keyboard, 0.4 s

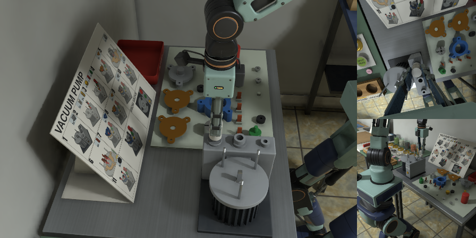R 72 665 614, 0 100 0, 10 0 100, 28. Base. Camera 873, -2 73 69, 100 2 0

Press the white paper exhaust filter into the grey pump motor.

> a1 f8 x28
